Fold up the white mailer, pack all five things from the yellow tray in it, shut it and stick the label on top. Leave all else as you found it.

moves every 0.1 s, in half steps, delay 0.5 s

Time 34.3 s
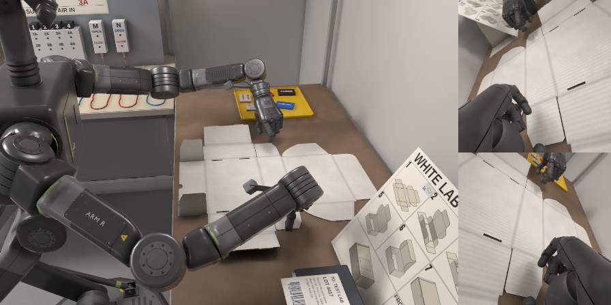C533 R537672435501600507519493598029t516517607i516577607m506544575r490540566l479539559e467639374 L530672527502600494467507594029t516483607i516423608m506456574r490460566l478461560e448634558

R496500515 L499500489e501494498
R497500513 L497498490
R497494510 L499492492
R498486509 L499486494
R498476509 L501476493t500499500
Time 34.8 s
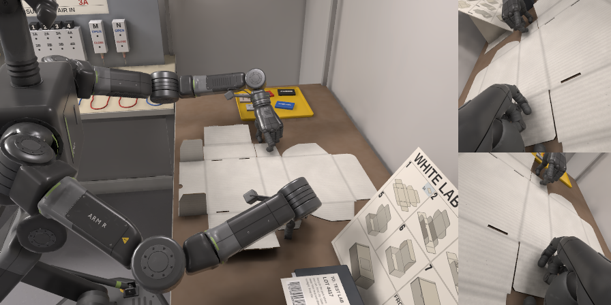C533 R537678436501600507519493598029t516517607i516577607m506544575r490540566l479539559e467642375 L530678526502600494467507594029t516483607i516423608m506456574r490460566l478461560e447636556

R495468509t501502498 L497468490
R494462513t501503498 L497460488t500498499
R496460518 L498458483
R495456526t501503498 L500456474t502497498
R496456535t501503498e514478514 L502456466
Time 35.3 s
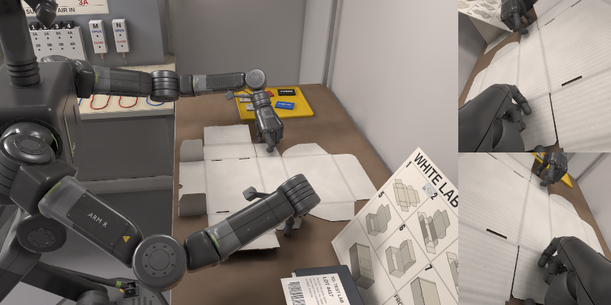C533 R537678438501600506519494598031t515515608i516577607m506544575r490540566l479539559e467642376 L530678525502600494467506594030t516485607i516423608m506456574r490460566l478461560e448635556

R494462546500502500500 L502462456498496499500t502496498
R495470555500508500500 L503472448497490500500
R496484560502516501500 L506484441499482502500
R499498563502524501500 L509498441499476502500t502499499
R500516558502530501500 L512516443500470500500t502501500
